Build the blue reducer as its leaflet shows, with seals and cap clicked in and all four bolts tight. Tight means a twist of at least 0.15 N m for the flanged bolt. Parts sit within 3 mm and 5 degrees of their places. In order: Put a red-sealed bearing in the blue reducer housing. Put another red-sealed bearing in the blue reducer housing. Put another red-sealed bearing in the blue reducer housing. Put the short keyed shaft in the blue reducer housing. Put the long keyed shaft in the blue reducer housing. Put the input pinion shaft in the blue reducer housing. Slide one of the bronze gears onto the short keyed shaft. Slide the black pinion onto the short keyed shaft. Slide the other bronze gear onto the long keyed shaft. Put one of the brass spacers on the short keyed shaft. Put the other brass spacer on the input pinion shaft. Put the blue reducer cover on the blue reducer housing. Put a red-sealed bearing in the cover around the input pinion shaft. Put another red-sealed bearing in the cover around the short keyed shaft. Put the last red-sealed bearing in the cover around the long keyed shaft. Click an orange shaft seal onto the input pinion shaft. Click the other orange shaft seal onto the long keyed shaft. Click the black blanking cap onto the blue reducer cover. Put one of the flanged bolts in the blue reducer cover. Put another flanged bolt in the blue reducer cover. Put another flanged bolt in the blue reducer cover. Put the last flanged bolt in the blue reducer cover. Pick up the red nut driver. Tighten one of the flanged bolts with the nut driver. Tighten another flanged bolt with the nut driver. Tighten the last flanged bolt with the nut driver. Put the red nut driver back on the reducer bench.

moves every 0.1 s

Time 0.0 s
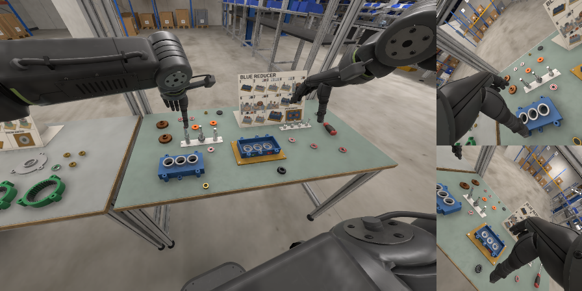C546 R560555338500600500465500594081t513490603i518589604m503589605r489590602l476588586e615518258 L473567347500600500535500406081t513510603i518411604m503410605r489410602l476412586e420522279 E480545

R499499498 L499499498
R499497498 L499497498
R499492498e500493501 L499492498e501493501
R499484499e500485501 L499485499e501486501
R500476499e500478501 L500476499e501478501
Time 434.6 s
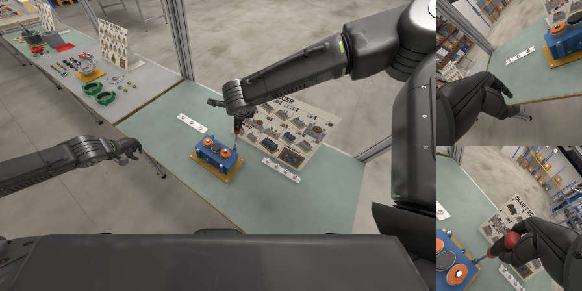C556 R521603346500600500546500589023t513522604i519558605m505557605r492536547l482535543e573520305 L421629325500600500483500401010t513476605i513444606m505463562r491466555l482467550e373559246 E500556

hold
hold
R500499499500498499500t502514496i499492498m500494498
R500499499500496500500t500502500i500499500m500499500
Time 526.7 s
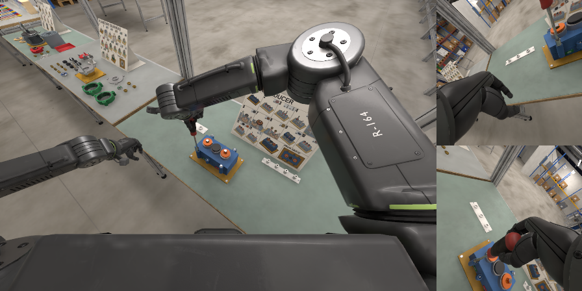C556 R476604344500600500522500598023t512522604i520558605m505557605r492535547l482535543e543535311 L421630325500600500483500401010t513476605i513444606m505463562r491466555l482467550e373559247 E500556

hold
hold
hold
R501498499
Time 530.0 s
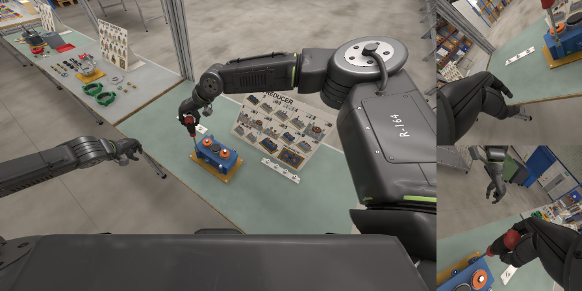C556 R476604345502600500404502528021t512523604i521561606m505553603r492533553l482533548e563539313 L420630325500600500483500401010t513476605i513444606m505463562r491466555l482467550e372559246 E500556

R501498497500554502500i497480494r500500498e487459491
R501498497500553502500t504523492r500500498l500500498e490486497
R501498498501556502500r500500498e487504502
R501498500502562501500t504522493i497482495m500495498r500500498l500500498
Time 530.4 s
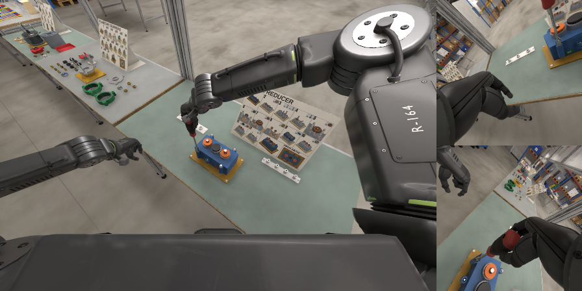C556 R476604344501600498437502578021t512522604i521560606m505551603r492533550l482533545e560530311 L421630325500600500483500401010t513476605i513444606m505463562r491466555l482467550e373559247 E500556

R501498501502569501500t504521493i498483495r500500498e460502501
R499498500502573500500t504520494i498484496m500496499l500501498e450506500
R499498499502567500500t504519494m500497499r500501499e453519502
R500498497502546499500t504517495i497485496m500498499
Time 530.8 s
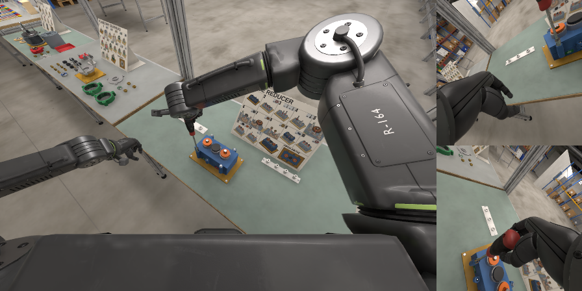C556 R476604345499600499509501600021t512523604i522560606m505551604r492534549l482534543e547533311 L421630325500600500483500401010t513476605i513444606m505463562r491466555l482467550e373559247 E500556

R502498497502525499500t504515495i497486496r499501499l500501499
R503498498t504514496i497487497m500499500
Ri497485496r500501499
Rt504516495i497484495r500501499
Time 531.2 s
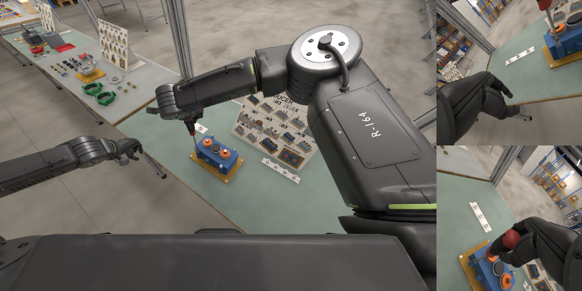C556 R476604344500600500523500597021t512522604i521561606m505552604r492535548l482535543e543536311 L421630325500600500483500401010t513476605i513444606m505463562r491466555l482467550e373559247 E500556

R500499498500500500500t503514496i497485496
R500499499t501506499i499493499m500499500
R501499499500501500500t499500500i501500500m500501500r500499501
Rt500499500i501501500
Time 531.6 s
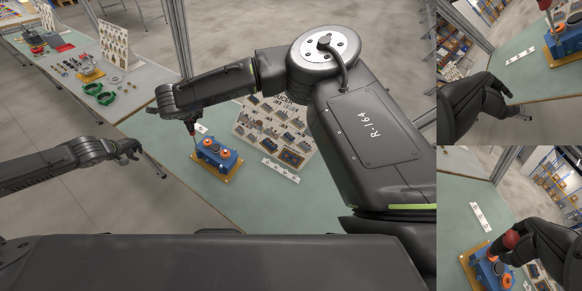C556 R476604345500600500523500597023t512521604i521562606m504552604r492534548l482535543e543536312 L421630325500600500483500401010t513476605i513444606m505463562r491466555l482467550e373559247 E500556

R502498499500500500500t500499500i500502500m500502500
R501498499500497500500t500498500i499502500m500503500
R499498499500493500500t500496500i499504500m500505500
R498498500500489500500t500491500i499507499m500512501r500500503l500499503
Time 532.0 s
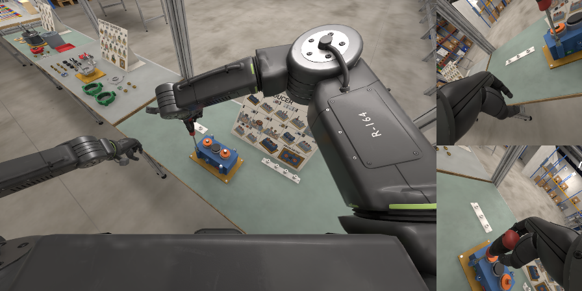C556 R476604345500600500519500598031t512518604i521565606m504557604r492534548l482535543e543536312 L421630325500600500483500401010t513476605i513444606m505463562r491466555l482467550e373559247 E500556

R497498500500485500500t501487500i500511499m500517501r500499503
R497498501500484500500t501489500i500508499m501514500r500500505l500499505
R497498500500485500500i500503500m501508500r500500504l500500503e506497500
R498498500500489501500t500497500l500500502
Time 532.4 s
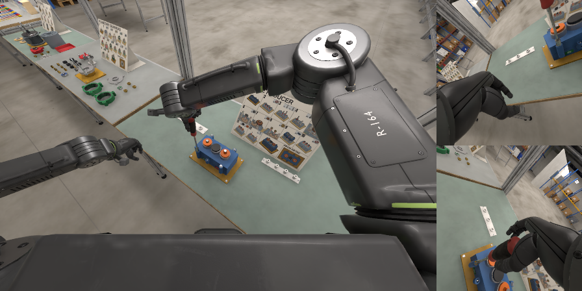C556 R474603345500600500502500600055t513506604i520574605m505572605r492534554l482534548e546535312 L421630325500600500483500401010t513476605i513444606m505463562r491466555l482467550e373559247 E500556

R499498500500492501500r500500502l500500501
Rm500501500l501499502
R500499499
R501499499500499500500
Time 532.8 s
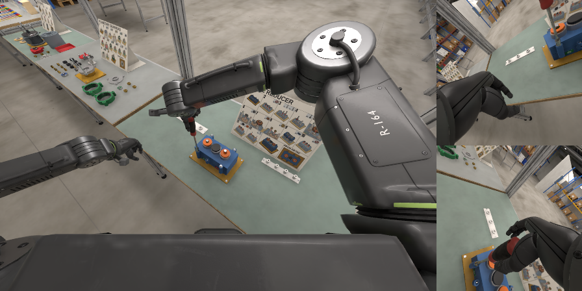C556 R474603346500600500497500600056t513505604i520573605m505573605r492533555l482533550e547535312 L421630325500600500483500401010t513476605i513444606m505463562r491466555l482467550e373559247 E500556

Rt500502500i500499500m500499500
Rt500508500i500494500m500493500
R501499498t500513500i500488500m500488500
Rt500512500i500488500m500488500
Rt500511500i499488500m500488500
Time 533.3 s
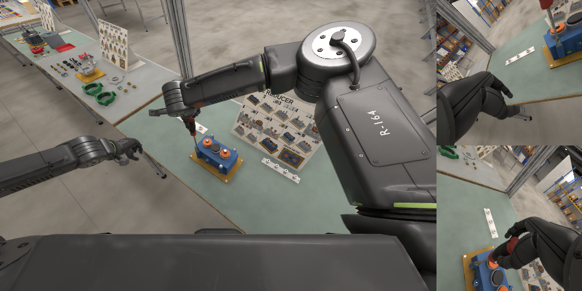C556 R474603345500600500496500600034t513516604i520563606m505563605r492533555l482533550e547535312 L421630325500600500483500401010t513476605i513444606m505463562r491466555l482467550e373559247 E500556

Rt500508500i499494500m500495500
Rt500499500i500499500m500499500
Rt500503499i500499499m500498499
Rt501507498i500497499m500495498r500500498l500500498
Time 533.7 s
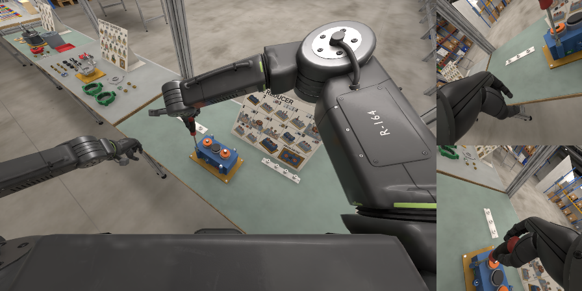C556 R474603345500600500496500600028t513518605i520557605m506560606r492533555l482533550e547535312 L421630325500600500483500401010t513476605i513444606m505463562r491466555l482467550e373559247 E500556

hold
Rt500509498i500496499m500494498r500500497
Rl501500498
Rr500500498
Rr500500498l500500498
hold
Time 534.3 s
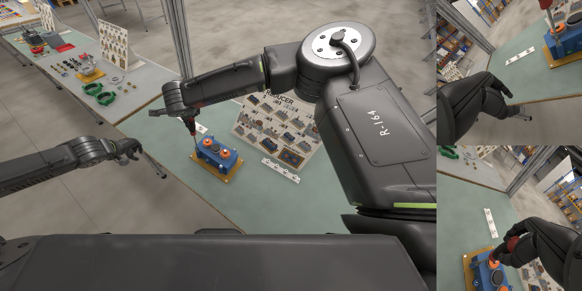C556 R474603345500600500496500600026t513519604i520556605m506559605r492533550l482533546e547535312 L421630325500600500483500401010t513476605i513444606m505463562r491466555l482467550e373559247 E500556

Rr500500498l500500498
hold
R502499499
R502500499r500501498l500501499
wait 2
R504500498
R506500497t501514497i499494499m499491498r499501500l500501500
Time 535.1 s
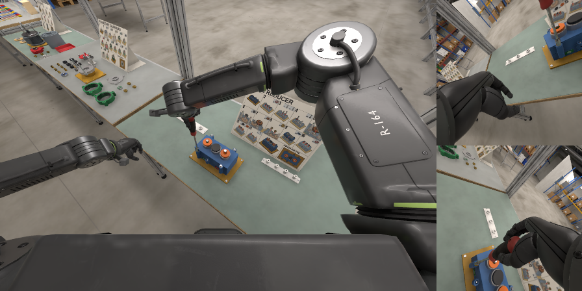C556 R474603345500600500496500600026t513519604i520556605m506559605r492534548l482534544e547535312 L421630325500600500483500401010t513476605i513444606m505463562r491466555l482467550e373559247 E500556

R508500497t502521494i498491498m499488496
R508500497t502522494
R506502497t502523493i499491497m500488496r500501499l500500499
R504503498t501517495i499493498m500491497
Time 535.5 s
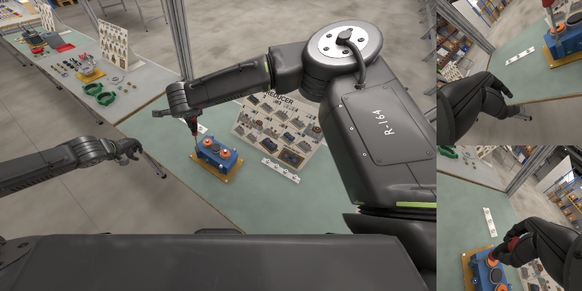C556 R476603345500600500496500600024t514520604i520555605m506559605r491535547l482535543e549534312 L421630325500600500483500401010t513476605i513444606m505463562r491466555l482467550e373559247 E500556

Rt500506499i500498499m500497499r500500499l501500500
R502503499500501500500t500499500i500501500m499500500r500499501l500500501
Rt500499500i500501500m500501500
R501502499500500500500t500498500i500502500m500502500
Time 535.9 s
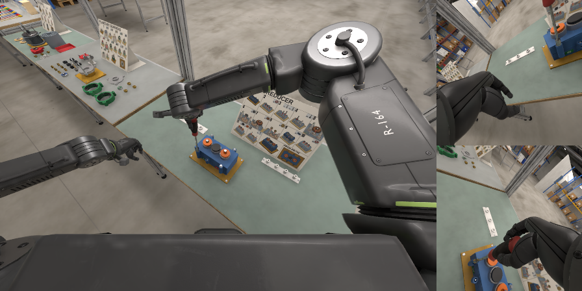C556 R476604345500600500497500600028t514518604i520556605m505560605r492535548l482535544e549535312 L421630325500600500483500401010t513476605i513444606m505463562r491466555l482467550e373559247 E500556

Rt500498500i499502500m500503500
Rt499501500i500501501m500497500r500499507l501498506
Rt499501500i500502501m500495500
hold
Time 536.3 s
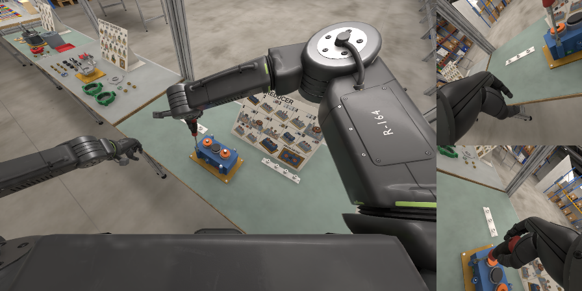C556 R476604345500600500497500600030t513517605i520559606m505559606r492533554l482533549e549535312 L421630325500600500483500401010t513476605i513444606m505463562r491466555l482467550e373559247 E500556

Rt500505499i500497499m500499499
Rt501515497i499493498m500496498r500501499l500500499
Rt502522494i499489497m500491496r500500497l500500498
Rt502522494i499490498m499489496l501500498
Rt501518495i499491498r500500498l501501498
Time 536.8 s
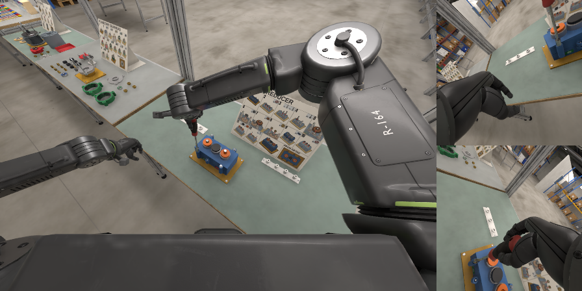C556 R476604345500600500497500600025t513520604i520556605m505559605r492534553l482533548e549535312 L421630325500600500483500401010t513476605i513444606m505463562r491466555l482467550e373559247 E500556

Rt501514496i499493498m500491497r500500498l501501498
R502499499500499500500t500511498i499495499m500493498l500500499
R502499499500498500500t500504499i500498499m500498499r500499500l500499500
R501499499500496500500t500501500i500501500m500501500r500500501l500500501
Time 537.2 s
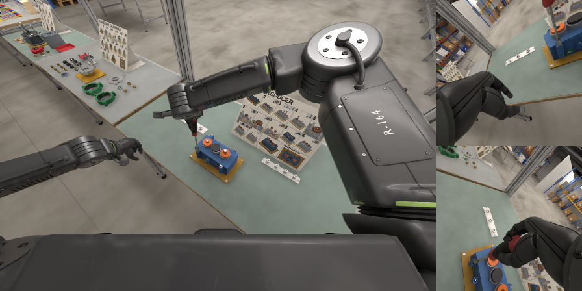C556 R476604345500600500496500600026t513519604i520556605m505559605r492534551l482533546e550535312 L421630325500600500483500401010t513476605i513444606m505463562r491466555l482467550e373559247 E500556

R501499499500495500500t500499500i500502500m500502500l500500501
R501500498500491500500t500499500i500502500m500502500
R501500498500476500500t500498500i500502500m500502500e517499500
R502500499500459500500t500497500i500503500m500503500
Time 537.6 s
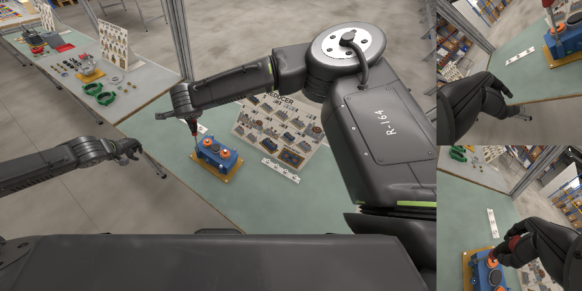C556 R476604345500600500485500599030t513518604i520559605m505562605r492534552l482533547e552535312 L421630325500600500483500401010t513476605i513444606m505463562r491466555l482467550e373559247 E500556

R502499499500446500500i500505500m500502500r500500501l500500501
R502499499500441501500r500500502e534505499
R502499498500439501500l500500501
R501498499500438502500r500500502l500500501
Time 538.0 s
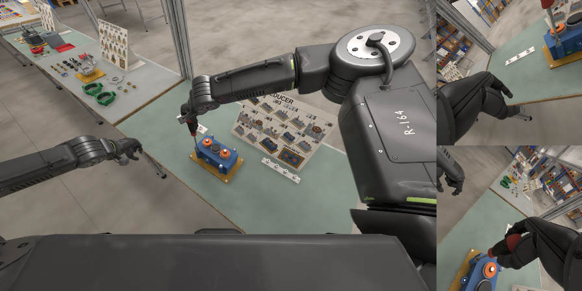C556 R476604344502600499430502571036t513515604i520564605m505564605r492534554l482533548e562536312 L421630325500600500483500401010t513476605i513444606m505463562r491466555l482467550e373559247 E500556

R500498500500438502500l500500501
R500497501500438502500t499499500l500500501
R501498500500437502500r500500501
R501499499499437503500
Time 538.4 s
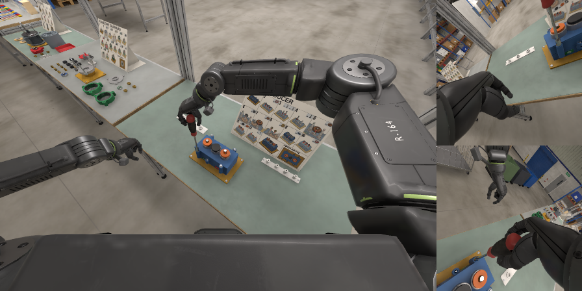C556 R476604345503600500401503510037t513514604i520564605m505564605r492534555l482533549e565548313 L420630325500600500483500401010t513476605i513444606m505463562r491466555l482467550e373559247 E500556

R501499498499437503500e462533503
R500499497499440502500t500503500i500498500m500497500e451514501
R500499497500454502500t500505500i500495500m500495500e457500500
R500498497500471501500t500505500m500495500
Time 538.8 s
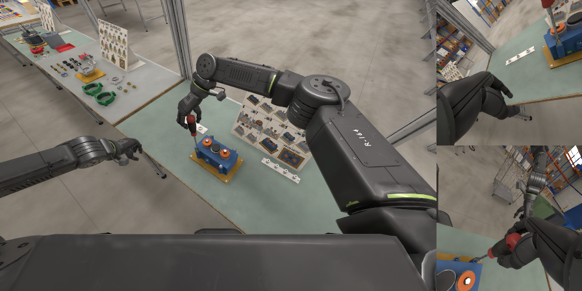C556 R476604345500600500415500447032t512517604i520562605m505561605r492534556l482533549e553556314 L420630325500600500483500401010t513476605i513444606m505463562r491466555l482467550e373559246 E500556

R501498498500485500500t500505500i500496500m500495500e480494499
R502498498500495500500t500501500i499500500m500499500
R502499499500514500500t501509498i499496499m500497498r500500499e512492501
R502500499500535500500t502518495i499491498m500493497r500500497l501500498
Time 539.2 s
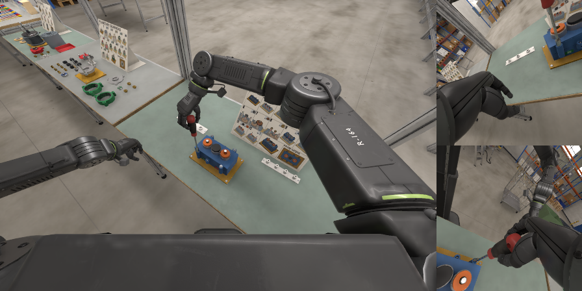C556 R476604344500600500422500437029t512518605i520561605m505558605r492534556l482533549e550554314 L421630325500600500483500401010t513476605i513444606m505463562r491466555l482467550e373559247 E500556

R502499499501550500500t502523493i499488497m500490496
R502499498500557500500t502524492i498487497m500489496r500500497
R502499498500560501500l500500498
R501498498500557502500t503525492i498486497m499487496r500500498e512448492
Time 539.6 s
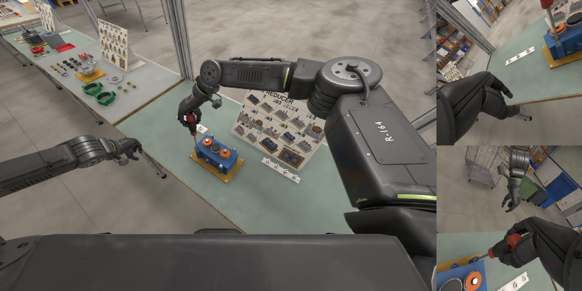C556 R476604345502600500400502494025t512521604i520559605m505557604r492534552l482533547e562546313 L421629325500600500483500401010t513476605i513444606m505463562r491466555l482467550e373559246 E500556

R501498497500541502500r500500498l500500498
Rt504525491r500500498l501501498
hold
R502499499500503501500t504526491m500488495r500501498l500501498
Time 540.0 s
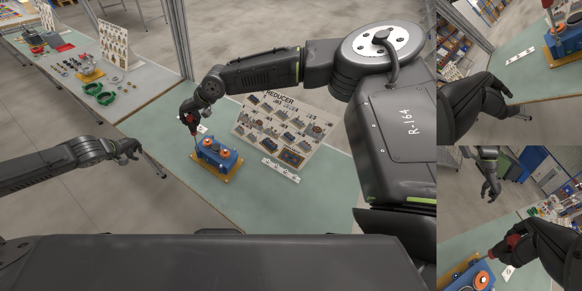C556 R476604345500600500404500529024t512520604i520558605m504557605r492533550l483534545e564534312 L421630325500600500483500401010t513476605i513444606m505463562r491466555l482467550e373559247 E500556

hold
hold
hold
Rt504525491m500489495r499501499l500501499
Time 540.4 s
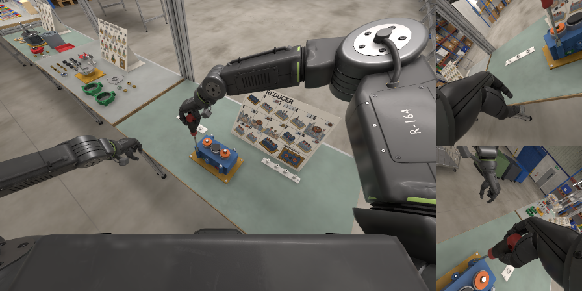C556 R476604345499600500405499530024t512521604i520558606m505557605r492534548l482534543e563534311 L421629325500600500483500401010t513476605i513444606m505463562r491466555l482467550e373559246 E500556

hold
R501499499500502500500
R502499499500513499500e497491498
R502499499500526499500e493486497
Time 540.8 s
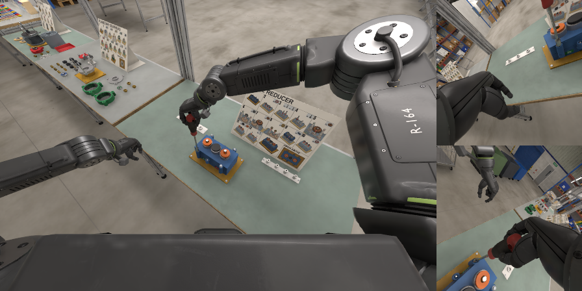C556 R476604345500600500407500537024t512521604i520558606m505557605r491535547l482535543e563533311 L421630325500600500483500401010t513476605i513444606m505463562r491466555l482467550e373559246 E500556

R501499498500535499500e493490498
R500499498501538500500e495501501
R500499499501529501500
R500499500501518501500
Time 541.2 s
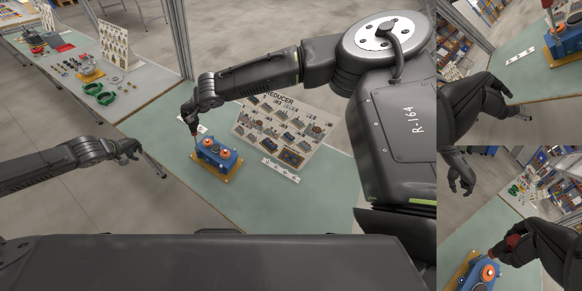C556 R477604345500600500426500568024t512521604i520558606m505557605r491535547l482535543e562532311 L421630325500600500483500401010t513476605i513444606m505463562r491466555l482467550e373559247 E500556

hold
hold
hold
R501499498500501500500
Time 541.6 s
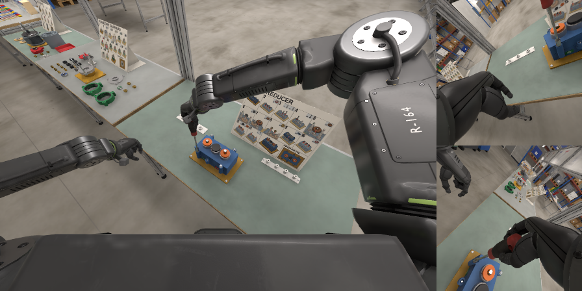C556 R476604345500600500429500571024t512521604i520558606m505557605r491535547l482535543e561532311 L421630325500600500483500401010t513476605i513444606m505463562r491466555l482467550e373559247 E500556

hold
hold
hold
R502499499500513500500
R502499499500526500500
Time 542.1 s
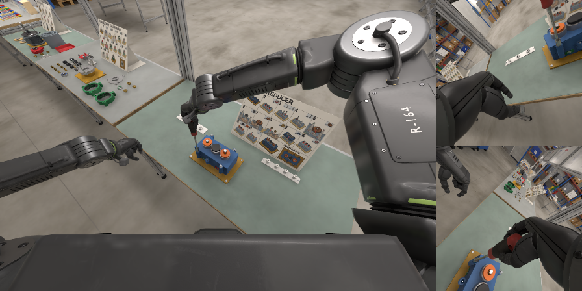C556 R476604345500600500432500573024t512521604i520558606m505557605r491535547l482535543e561532311 L421630325500600500483500401010t513476605i513444606m505463562r491466555l482467550e373559247 E500556

R501499499501537500500
R500499499501538500500
R500499498501529500500
R501499498501518500500
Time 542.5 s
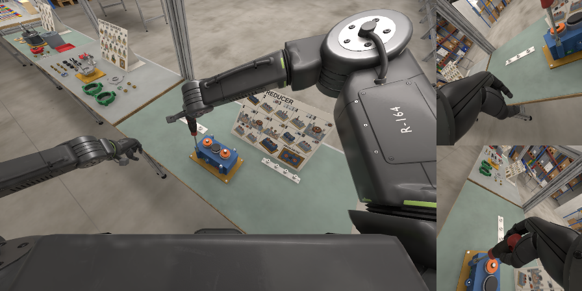C556 R476604345500600500464500593024t510521604i520558606m505557605r491535547l482535543e555532312 L421630325500600500483500401010t513476605i513444606m505463562r491466555l482467550e373559247 E500556

hold
R502499499t507525492i498487496m500488496r500501499
R502499499500501500500
hold
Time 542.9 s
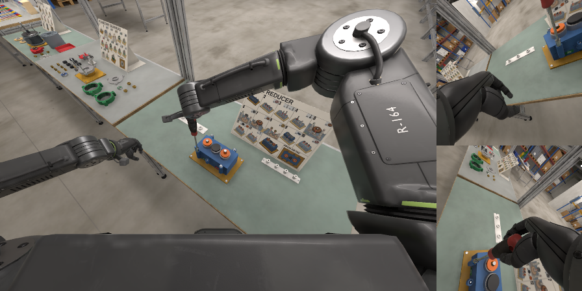C556 R476604345500600500471500596024t510521604i520558605m505558605r491536547l482535542e554532311 L421630325500600500483500401010t513476605i513444606m505463562r491466555l482467550e373559247 E500556

Rt508524492i498488496
hold
R501499499500507500500t508523492m499489496
R501499499500520500500e482499499
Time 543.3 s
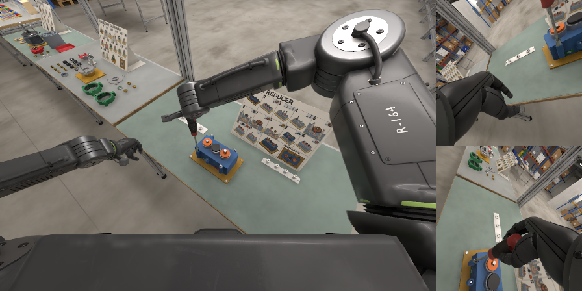C556 R476604345500600500474500597024t511521604i521558605m505557605r491536547l482535542e553532311 L421630325500600500483500401010t513476605i513444606m505463562r491466555l482467550e373559247 E500556

R501499499500532500500
R501499499500539500500t508524492e470506499
R501499498500534500500e476516502
R501499498500524500500
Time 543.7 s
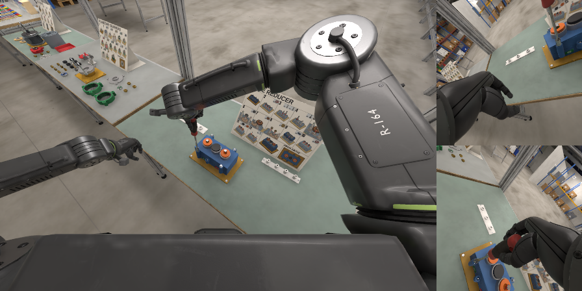C556 R476604345499600500512500599024t511521604i521557605m504557605r491536547l482535542e546533311 L421630325500600500483500401010t513476605i513444606m505463562r491466555l482467550e373559247 E500556

Re493515503
hold
Rt509524491i497488496m500488496
hold
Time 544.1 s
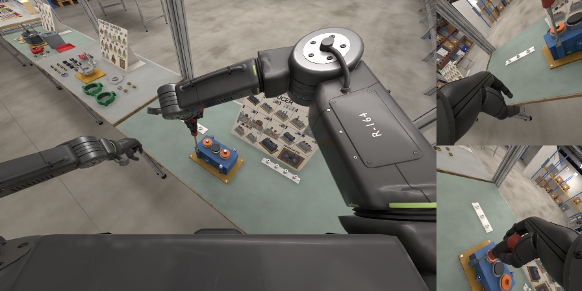C556 R476604345499600500519500598023t511521604i520557605m504557605r491536547l482535542e545537312 L421630325500600500483500401010t513476605i513444606m505463562r491466555l482467550e373559247 E500556

hold
R501499499501499500500t507519494i498491497m500491497
R501499499500497500500t502506499i500497499m500497499
R502499499500495500500t500499500i500501500m500501500
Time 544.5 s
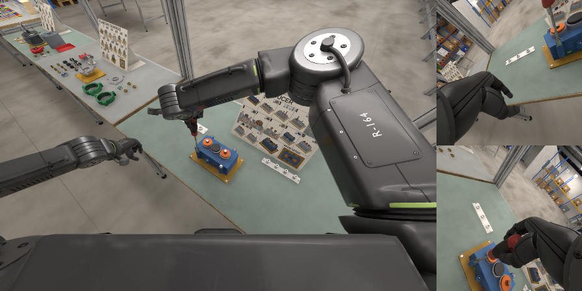C556 R476604345500600500517500599025t511520604i521558605m504558605r491536547l482535542e545537312 L421630325500600500483500401010t513476605i513444606m505463562r491466555l482467550e373559247 E500556

R502499499500491500500t500499500i500501500m500501500
R501499499500475500500t500499500i500502500m500502500e517491499
R501499499500456500500t500498500i500502500m500502500
R502499498500441500500t501494500i500506500m500505500r500499501l500499501e542495500
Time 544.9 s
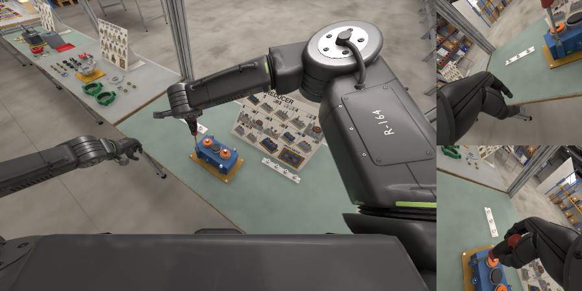C556 R476604345500600499486501599030t511518604i521560605m504561605r491536547l482535542e550535312 L421630325500600500483500401010t513476605i513444606m505463562r491466555l482467550e373559247 E500556

R503499498500434501500t501495500l501498502
R503499498500433501500t501497500i499503500m501502500r500500504l500499503
R502499499500434501500t501500500i499500500r500499504l500499503
R501499499501437502500m501500500r500499506l500499505
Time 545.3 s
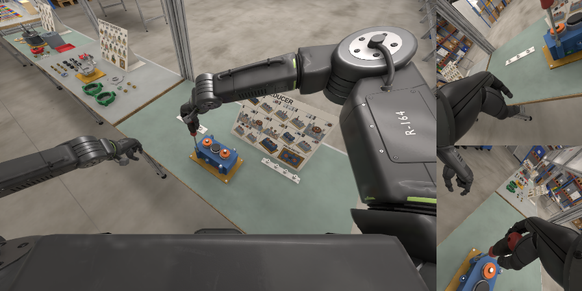C556 R476604344502600499422502563037t512514604i520564605m505564605r492534551l482533546e562536312 L420630325500600500483500401010t513476605i513444606m505463562r491466555l482467550e372559247 E500556

R500498500501438502500
R500498501500438503500r500500503l501500503
R500498500499435502500r500500502
R501499499499444503500
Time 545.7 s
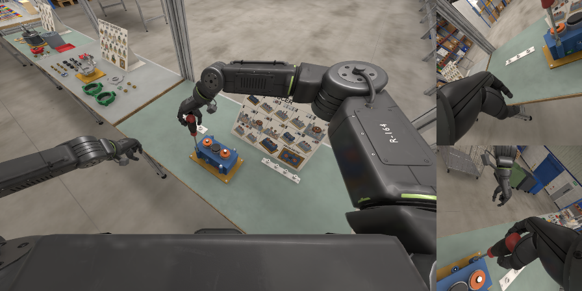C556 R476604345502600500400502498037t512515604i520564605m506564605r492534555l482533550e565549313 L420630325500600500483500401010t513476605i513444606m505463562r491466555l482467550e373559247 E500556

R500499497499463503500
hold
hold
Rt500505500i500495500m500495500
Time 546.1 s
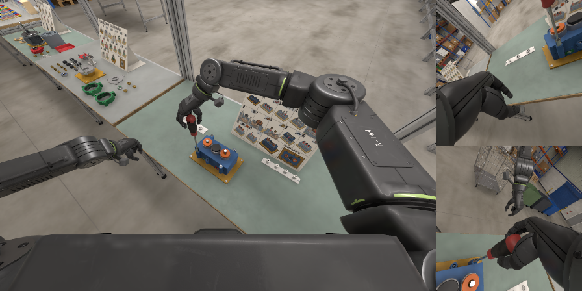C556 R476604344500600500403500475037t512515604i520564605m506564605r492534556l482533550e561555314 L421630325500600500483500401010t513476605i513444606m505463562r491466555l482467550e373559246 E500556

Ri500491500
Ri500496500m500495500
Rt500499500i500501500
R501499499500506500500t501512498i500496499m500495498r500500499e503493500
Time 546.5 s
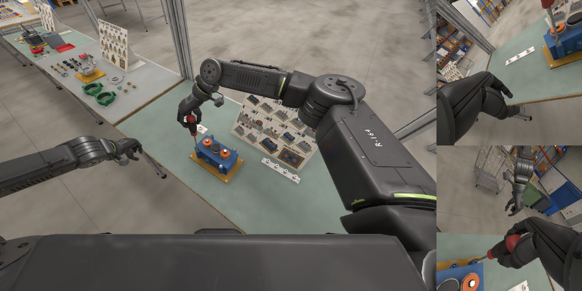C556 R476604345500600500403500476030t512517604i520560605m505559606r492534555l482533550e561555314 L421630325500600500483500401010t513476605i513444606m505463562r491466555l482467550e373559247 E500556

R501499499500518500500t503524493i499490497m499490496r500500497l500500498
R502499499500528500500i499489497
R502499499500535500500t502523493i498489497m500489496
R502499499500537500500t504520494i498490498r500500498l501500498
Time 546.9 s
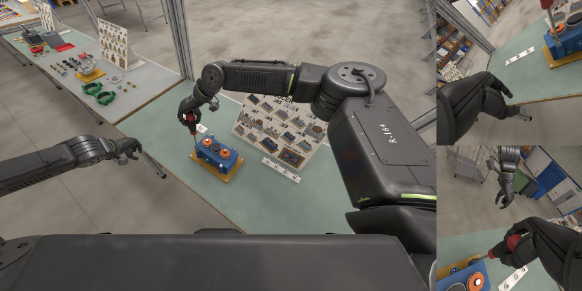C556 R476603345500600500400500500026t509520604i520558605m505559605r492534553l482533548e565549313 L421629325500600500483500401010t513476605i513444606m505463562r491466555l482467550e373558246 E500556

R502499498501538501500t507522493r500500498
R501499498500532501500t510525491i498488497m499487495r500500498l501500498
R501499499500522501500t511528489i498487496m499485494r500500498l500500498
R501499499t512529489i497485495r500500498e496486499
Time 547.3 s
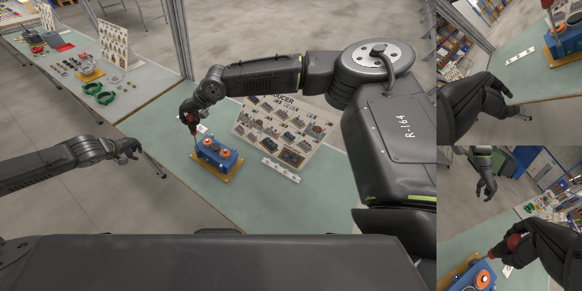C556 R476603345500600500407500537025t506521603i521558605m506559605r492534550l482533545e566540312 L421629325500600500483500401010t513476605i513444606m505463562r491466555l482467550e373559247 E500556

R501499499500505500500t513529489r500500498l500500498
Rt514529489m498485494r500501498
hold
Rt515529488l500501499
